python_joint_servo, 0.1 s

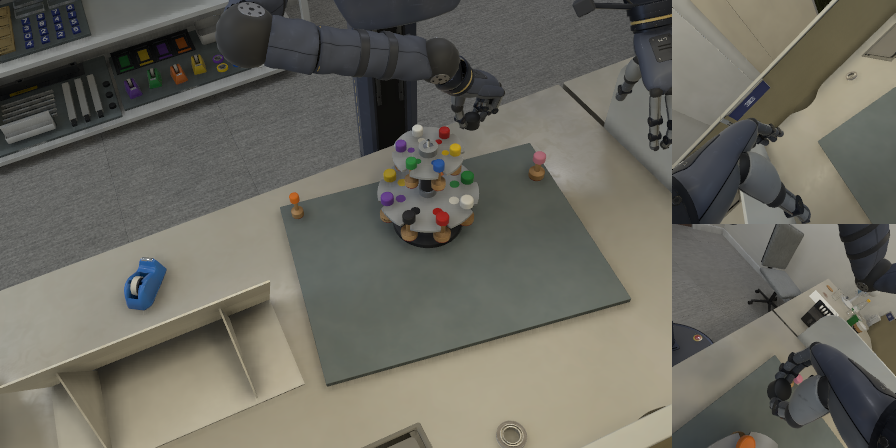R joints 99 20 -112 111 115 -38 -39, 353 60 173, 1 0 -100, -40 92 0, 24, tips 15 26 124, 24 64 125, 6 65 125, -10 42 56, -22 42 51. L joints 61 47 -39 109 51 -97 41, 571 249 303, 0 0 -100, -100 0 0, 96, tips 15 12 123, 21 -106 124, 4 -106 125, -13 -107 122, -28 -104 102. Torso joints 682. Camera 1249 -313 1045, -63 6 -77, 21 97 -10
right.servo_j([1.728, 0.349, -1.946, 1.943, 2.001, -0.657, -0.675])
right.gripper.move(0.024)
right.move_thumb(0.015, 0.026, 0.124)
right.move_index(0.024, 0.064, 0.125)
right.move_middle(0.006, 0.065, 0.125)
right.move_ring(-0.010, 0.042, 0.056)
right.move_little(-0.022, 0.042, 0.051)
left.servo_j([1.071, 0.812, -0.685, 1.907, 0.892, -1.686, 0.714])
left.gripper.move(0.096)
left.move_thumb(0.015, 0.012, 0.123)
left.move_index(0.021, -0.106, 0.124)
left.move_middle(0.004, -0.106, 0.125)
left.move_ring(-0.013, -0.107, 0.122)
left.move_little(-0.028, -0.104, 0.102)
torso.move(0.682)

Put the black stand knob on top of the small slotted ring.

right.servo_j([1.714, 0.355, -1.846, 1.891, 2.125, -0.831, -0.878])
right.gripper.move(0.009)
right.move_thumb(0.017, 0.045, 0.118)
right.move_index(0.023, 0.053, 0.122)
right.move_middle(0.006, 0.056, 0.121)
right.move_ring(-0.011, 0.043, 0.056)
right.move_little(-0.021, 0.042, 0.051)
left.servo_j([1.078, 0.809, -0.684, 1.905, 0.895, -1.692, 0.714])
torso.move(0.679)
